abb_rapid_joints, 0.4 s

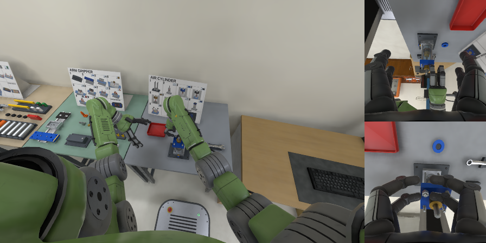R joints -36 17 43 43 134 129 -104, 501 107 153, 0 0 -100, 7 -100 0, 15, tips 18 -16 131, 18 15 131, -18 16 131, -18 -16 130. L joints 34 -11 75 35 142 165 -96, 449 281 201, 0 -65 -76, 100 0 0, 126, tips 18 74 147, 18 -74 147, -18 -74 147, -18 74 147. Torso joints 822. Base. Camera 106 13 839, 58 8 -81, 14 -99 0
T_ROB_R: MoveAbsJ [-35.9,16.7,43.1,43.0,133.7,128.7,-104.2], vmax, fine, tool0;
T_ROB_R: g_MoveTo 15.2;
T_ROB_R: Set_thumb [18.4,-15.9,130.6];
T_ROB_R: Set_index [18.4,15.3,130.6];
T_ROB_R: Set_middle [-18.4,15.7,131.0];
T_ROB_R: Set_ring [-18.4,-15.8,130.4];
T_ROB_L: MoveAbsJ [33.5,-11.3,75.5,35.0,142.1,165.1,-96.5], vmax, fine, tool0;
T_ROB_L: g_MoveTo 126.1;
T_ROB_L: Set_thumb [18.4,74.0,146.6];
T_ROB_L: Set_index [18.4,-74.1,146.5];
T_ROB_L: Set_middle [-18.4,-74.1,146.5];
T_ROB_L: Set_ring [-18.4,74.1,146.5];
Set_torso [821.8];
Set_base [0.0,0.0,0.0];

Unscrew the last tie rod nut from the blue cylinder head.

T_ROB_R: MoveAbsJ [-36.0,15.8,45.4,40.8,134.4,127.6,-103.8], vmax, fine, tool0;
T_ROB_R: g_MoveTo 3.4;
T_ROB_R: Set_thumb [18.4,-9.9,130.6];
T_ROB_R: Set_index [18.4,9.1,130.7];
T_ROB_R: Set_middle [-18.4,8.9,131.0];
T_ROB_R: Set_ring [-18.4,-9.8,130.4];
Set_base [0.0,0.1,0.0];
